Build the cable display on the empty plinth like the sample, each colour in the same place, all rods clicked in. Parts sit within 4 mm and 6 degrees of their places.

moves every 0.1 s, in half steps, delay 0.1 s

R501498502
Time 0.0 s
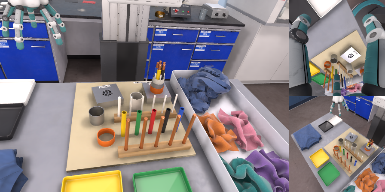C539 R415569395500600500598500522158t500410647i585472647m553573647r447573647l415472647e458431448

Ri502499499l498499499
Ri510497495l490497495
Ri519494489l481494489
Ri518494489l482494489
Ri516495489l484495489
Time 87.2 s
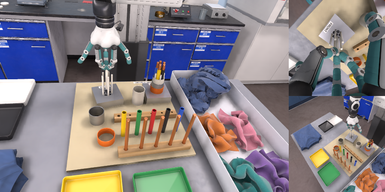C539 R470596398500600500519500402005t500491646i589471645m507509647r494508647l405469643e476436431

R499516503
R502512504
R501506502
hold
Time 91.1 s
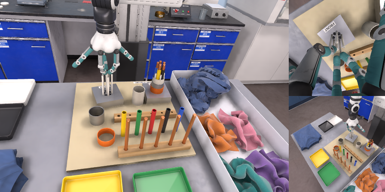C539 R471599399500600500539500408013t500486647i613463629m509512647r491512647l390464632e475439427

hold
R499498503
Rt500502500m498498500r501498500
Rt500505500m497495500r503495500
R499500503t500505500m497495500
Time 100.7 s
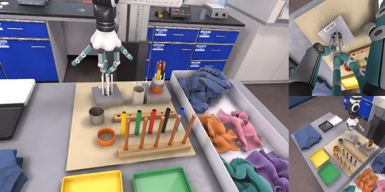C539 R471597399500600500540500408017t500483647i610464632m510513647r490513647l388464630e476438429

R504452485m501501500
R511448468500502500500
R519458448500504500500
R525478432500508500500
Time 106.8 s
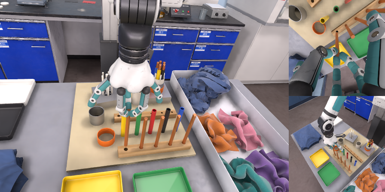C539 R496585333500600499522499403006t500491646i592470644m507510647r493509647l407470643e490456411

R495416504
R493412512
R486422531
R480440554
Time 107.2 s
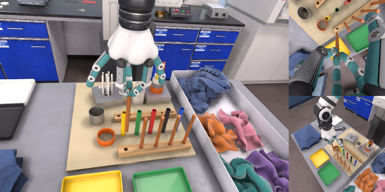C539 R495568334500600499522499403006t500491646i589471645m507510647r493509647l411471645e490447418

R474464570502502499500
R469484578
R467498583r510490491
R466500586
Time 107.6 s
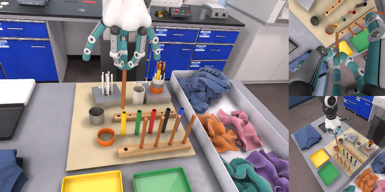C539 R490559348500600499521499402006t500491646i589471645m507510647r493509647l411471645e487436430

R468500585
R470498584
R471498581
R469498578
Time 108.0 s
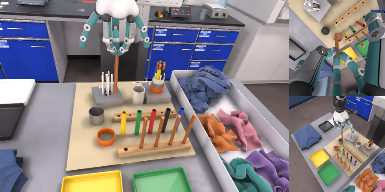C539 R483560366500600499521499402006t500491646i589471645m507510647r493509646l411471645e484429442

R471498572
R474498566
R477498562
R477498558
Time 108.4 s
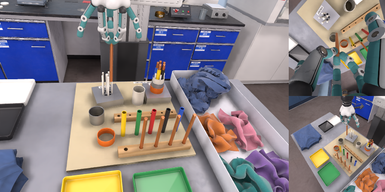C539 R477560382500600499521499402006t500491646i589471645m507510647r493509646l411471645e483424453

R478498555
R480496550
R482498545
R484500539
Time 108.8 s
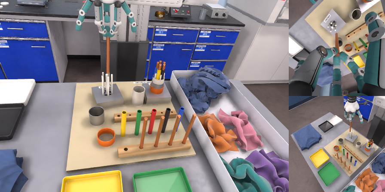C539 R473560393500600499521499402006t500491646i589471645m507510647r493509646l411471645e482422461

R486502531
R490506525m490488491r510491493
R494512519503500501500
R496514511
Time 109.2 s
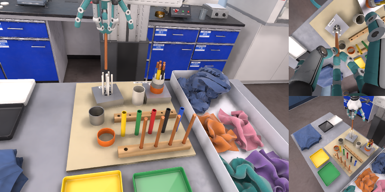C539 R470561400500600500522500402006t500491646i589471645m507510647r493509646l411471645e482421465

R496512506
R495510504
hold
R498500501
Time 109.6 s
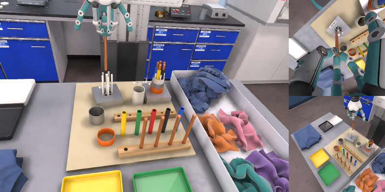C539 R469564402500600501522501402006t500491646i589471645m507510647r493509647l411471645e481421463

hold
hold
R499500503497500499500
R499504503
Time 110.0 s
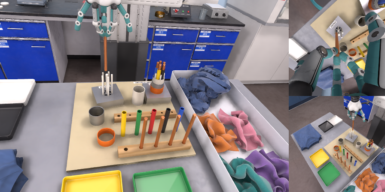C539 R469564402500600501521501402006t500491646i589471645m507510647r493509647l411471645e481421463

R499508503
R497512504499500498500
R496518502497500499500
R496526502497500499500t500513492r510490492
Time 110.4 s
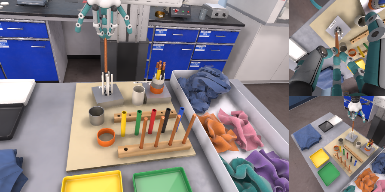C539 R469566402501600499521499402006t500491646i589471645m507510647r493509647l411471645e481422462

R496536506
R496544506497500499500
R497548504
R499550503
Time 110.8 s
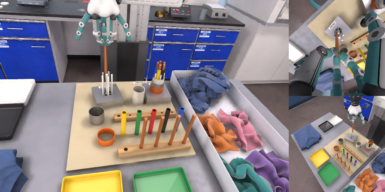C539 R469574403501600498521498402006t500491646i589471645m507510647r493509647l411471645e479424455

R500548500
R502542499
R500530500
R499518503
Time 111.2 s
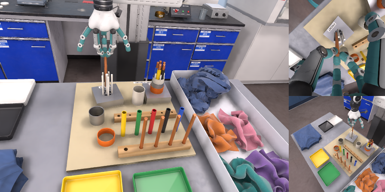C539 R469585403501600498522498402006t500491646i589471645m507510647r493509647l411471645e477429443

R499508503
R501506502
R500504500
R497504499
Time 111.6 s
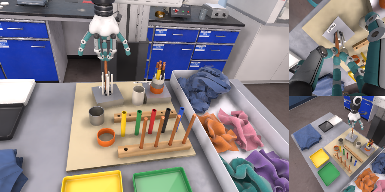C539 R469588403501600497522497402006t500491646i589471645m507510647r493509647l411471645e476430440

hold
hold
hold
R502498504
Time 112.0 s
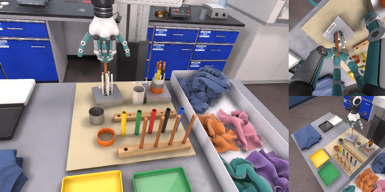C539 R469589402501600497522497402006t500491646i589471645m507510647r493509647l411471645e476431439

R503500505
hold
hold
R498500501
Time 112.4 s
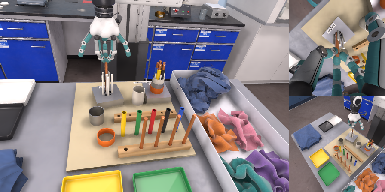C539 R469589403501600497522497402006t500491646i589471645m507510647r493509647l411471645e476431439

R496502502
R496504502
R498504501m490487490
hold
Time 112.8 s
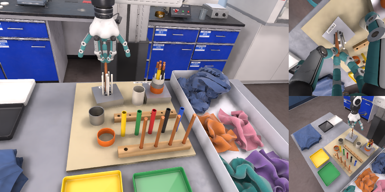C539 R469590403501600497522497402006t500491646i589471645m507510647r493509647l411471645e476431438

R500504500
R498506501
R498504501
R498504501
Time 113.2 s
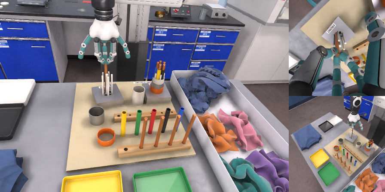C539 R469591402501600497522497402006t500491646i589471645m507510647r493509647l411471645e475432437

R499506503
R499506503
R499506503
R499504503
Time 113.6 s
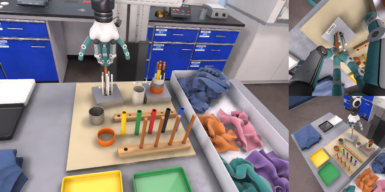C539 R469593402501600498522497402006t500491646i589471645m507510647r493509647l411471645e475433435

R499504503
R499506503
R499508503
R499508503
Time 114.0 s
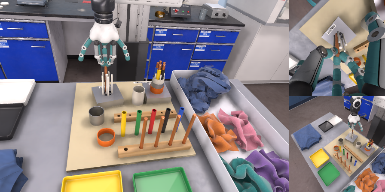C539 R469593402501600497522497402006t500491646i589471645m507510646r494509646l411471645e475434434

R498498501
hold
hold
hold
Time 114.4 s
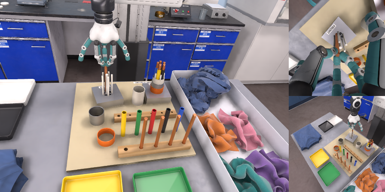C539 R469593402501600497522497402006t500491646i589471645m507510646r494509646l411471645e475434435

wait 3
R499498503
hold
Rt501513492m489488490r510491492
hold
R501496502
hold
hold
R499496503
hold
Rt501512493m489487490
hold
hold
R499494503t501513492
hold
R499492503
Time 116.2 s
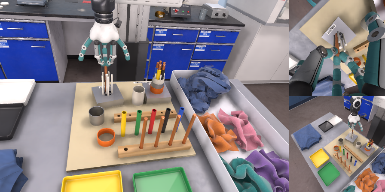C539 R469593403501600498522497402006t500491647i589471645m507510647r493509646l411471645e475434435

R499498503
hold
hold
Rt501513492
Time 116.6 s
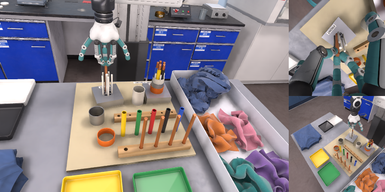C539 R469593403501600497522497402006t500491646i589471645m507510647r494509646l411471645e475434435

Rt501513492
Rt501512492
R499496503t501512492
R499494503t501512492
R499490503t501513492
R498488501t501513493
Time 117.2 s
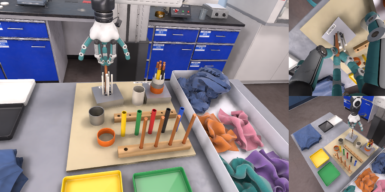C539 R469592403501600497522497402006t500490646i589471645m507510647r494509646l411471645e475433435

R498486501t501513493
R498486501t501513492
R498488501t501513492
R498490501t501513492
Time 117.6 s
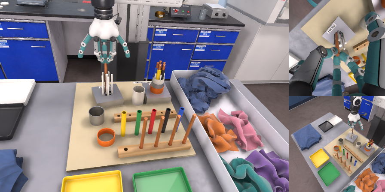C539 R469590403501600497522497402006t500491646i589471645m507510647r494509646l411471645e475432438

Rt501512492m488487489
R499496503t501513492
Rt501513492
Rt501513493
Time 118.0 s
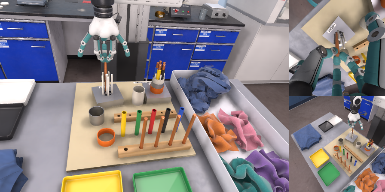C539 R469589403501600497522497402006t500490646i589471645m507510646r494509646l411471645e475431439

Rt501513492
R501498502t501513492
R502498504t502513492
Rt502513492
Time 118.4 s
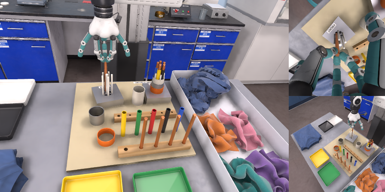C539 R469589403501600497522497402006t500490647i589471645m507510646r494509646l411471645e476431439

R499500503t502513492
Rt502513492
R499502503t502513492
R501502502t502513492
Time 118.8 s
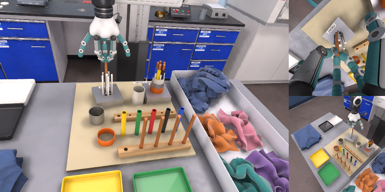C539 R469589403501600497522497402006t500490647i589471645m507510646r494509646l411471645e476431439

R501502502t502513492
R498504501t502513493
R496506500t502513493
R497510499t502513492
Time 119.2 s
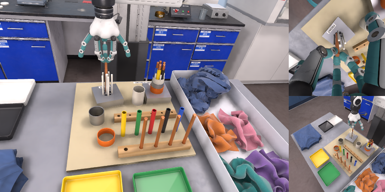C539 R469590403501600497522497402006t500490647i589471645m507510646r494509646l411471645e476431438

R498498501t502513492r509492493
R499498503t502513492m489488490
Rt502513492
Rt502513492
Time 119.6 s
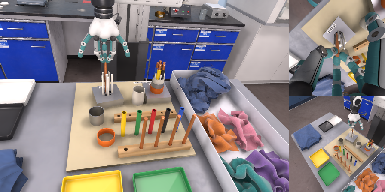C539 R469590403501600497522497402006t500490647i589471645m507510646r493509646l411471645e475431439

Rt502513492
Rt502513492
Rt502513492
R499498503t502513492
R499496503t502513492
R500496500502500499500t502513492
R500494500503500501500t502513492
R500496500503500501500t502513492
R500496500503500501500t502513492
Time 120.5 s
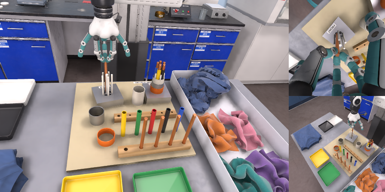C539 R469589403501600499522498402006t500490647i589471645m507510646r493509646l411471645e476431439

R500498500t502513492
Rt502513492
Rt502513492
Rt502513492
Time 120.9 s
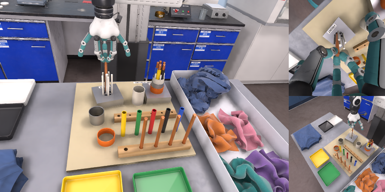C539 R469589402501600500522500402006t500490647i589471645m507510646r493509646l411471645e476431438

Rt502513492
Rt502513492
R497500504t502513492
Rt502513492m489487490
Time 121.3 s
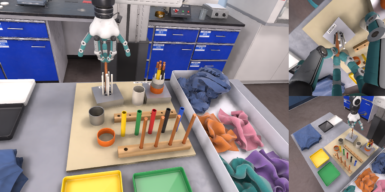C539 R469589402501600500522500402006t500490647i589471645m507510646r493509646l411471645e476431438

R497500504t502513492
Rt502513492
Rt502513492
Rt502513492
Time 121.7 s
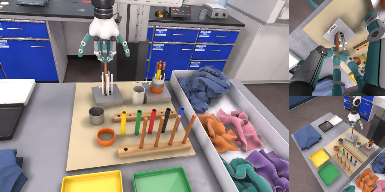C539 R469589403501600500522500402006t500490647i589471645m507510646r493509646l411471645e476431438

Rt502513492
Rt502513492
R500500500t502513492
R501500502t502513492
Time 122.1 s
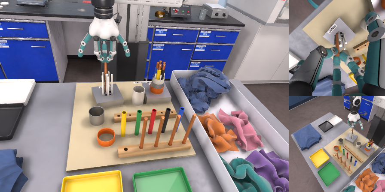C539 R469589403501600500522500402006t500490647i589471645m507510646r493509646l411471645e476431438

R501500502t502513492
R501500502t502513492r509492494
R499502503t502513492
R497504504t502513492
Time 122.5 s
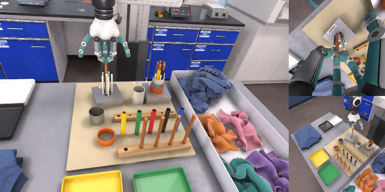C539 R469590403501600500522500402006t500490647i589471645m507510646r493509646l411471645e476432438

R496504502t502513492
R498504501t502513492
R498504501t502513492
R498504501t502513492
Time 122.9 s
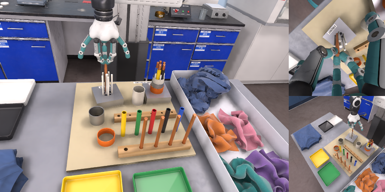C539 R469591403501600500522500402006t500490647i589471645m507510646r493509647l411471645e475433436

R498504501t502513492
R499504503t502513492
R499504503t502513492
R498504501t502513492
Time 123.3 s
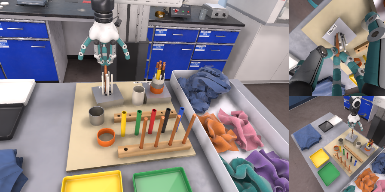C539 R469593403501600500522500402006t500490647i589471645m507510646r493509647l411471645e475433435

R498504501t502513492
R499506503t502513492
R499508503t502513492
R497508504502500499500t502513492
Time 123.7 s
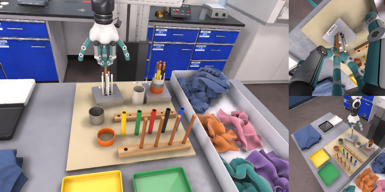C539 R469593402501600500522499402006t500491646i589471645m507510646r494509646l411471645e475434434

R499498503500500500500t502513492r509492493
Rt502513492
Rt502513492
Rt502513492m488487489
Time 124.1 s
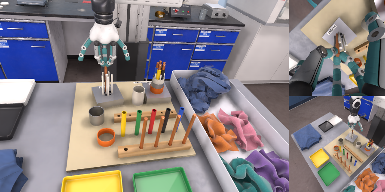C539 R469593402501600500522500402006t500491646i589471645m507510646r494509646l411471645e475434434

Rt502513492
Rt502513492
R497500504502500499500t502513492
Rt502513492
R497498504t502513492
Rt502513492
R497498504t502513492
R497496504t502513492
Rt502513492r508491493
R499498503t502513492m488486489
Rt502513492
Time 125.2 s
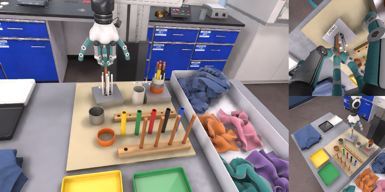C539 R469593402501600500521500402006t500491646i589471645m507510646r494509646l411471645e475434434

Rt502513492
Rt502513492
Rt502513492
Rt502513492
R497498504t502511493m489487490r508492494
Rt501505497m495494496r504497498
Rt500499500m499500500r499500500
Rm500501500
Rr500500499
Rt500499499m500500499r500501499
Rt500498500m501501499r499501500
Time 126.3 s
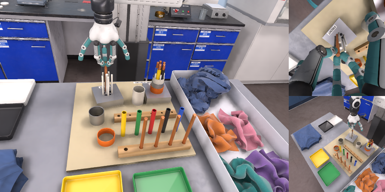C539 R469593403501600500521500402010t500489647i589471645m509512647r492511647l411471645e475434434

Rt500493500i504499498m503504499r497505500l496499498
Rt500493500i514495492m504505499r496505500l487496492
Ri516495491m503504500r497503500l485495491
Ri513496492m501501500l485495490
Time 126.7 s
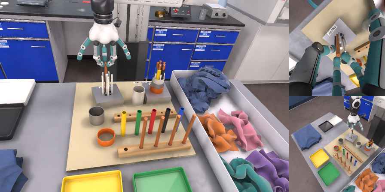C539 R469593403501600501521500402021t500483646i598468641m512516646r490515646l403469641e475434434

R498494501i511496492m499499500l489496491
R501486502i507497493l492497493
R502474499i505498495
R502462495i504499496
